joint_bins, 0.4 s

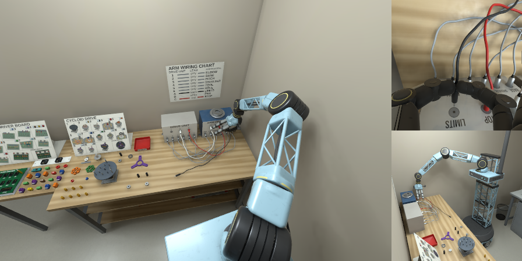R joints 48 76 37 67 -36 46 -92, 821 -370 119, 12 12 -98, 15 98 14, 0, tips 0 -14 158, 30 126 156, 0 9 160, -30 126 155. Torso joints 721. Base. Camera 17 178 1075, 67 -22 -71, -31 -95 0

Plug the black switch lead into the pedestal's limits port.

126 131 130 119 129 138 122 1 128 128 128 128 128 128 128 128 128 128 128 128 128 128 128 128
